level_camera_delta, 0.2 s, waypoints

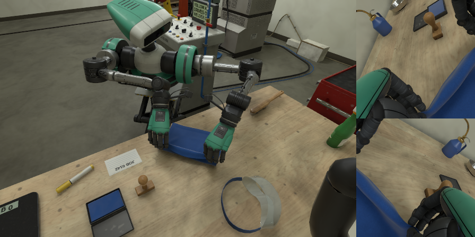R -54 566 492, 0 100 -6, -4 -6 -100, 2, tips 16 43 121, 20 60 124, 4 60 124, -12 58 122, -28 60 109. L 111 567 429, -3 100 -4, 61 6 79, 0, tips 15 -38 125, 21 -53 126, 4 -51 126, -12 -47 122, -28 -49 109. Camera 624, -1 67 75, 100 1 0

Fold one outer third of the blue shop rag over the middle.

R509508528500500500498t500505498i500495499m500498499r500499500l500499500 L510506528501500500501t501479493i498513496m500507498r500501500l500500500
